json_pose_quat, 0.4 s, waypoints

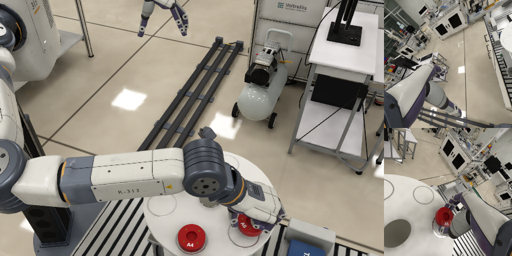R 604 -554 1131, 0 0 -100, 100 0 0, 50, tips 15 12 124, 24 77 125, 7 77 125, -10 40 60, -21 40 54. L 449 -52 1288, 0 0 -100, -100 0 0, 96, tips 15 12 123, 21 -106 124, 4 -106 125, -13 -107 122, -28 -104 102. Base. Camera 451 -916 1746, 6 72 -69, 100 -9 0
{"right": {"position": [0.604, -0.554, 1.131], "rotation": [0.000, 0.707, 0.707, 0.000], "gripper": 0.050, "thumb": [0.015, 0.012, 0.124], "index": [0.024, 0.077, 0.125], "middle": [0.007, 0.077, 0.125], "ring": [-0.010, 0.040, 0.060], "little": [-0.021, 0.040, 0.054]}, "left": {"position": [0.449, -0.052, 1.288], "rotation": [0.001, 0.708, -0.707, 0.000], "gripper": 0.096, "thumb": [0.015, 0.012, 0.123], "index": [0.021, -0.106, 0.124], "middle": [0.004, -0.106, 0.125], "ring": [-0.013, -0.107, 0.122], "little": [-0.028, -0.104, 0.102]}, "base": [0.000, 0.000, 0.000]}

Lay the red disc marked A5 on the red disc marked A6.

{"right": {"position": [0.591, -0.536, 1.164], "gripper": 0.035, "thumb": [0.016, 0.027, 0.123], "index": [0.023, 0.069, 0.124], "middle": [0.006, 0.068, 0.123], "ring": [-0.010, 0.041, 0.057], "little": [-0.021, 0.041, 0.052]}, "left": {"position": [0.449, -0.052, 1.289]}}
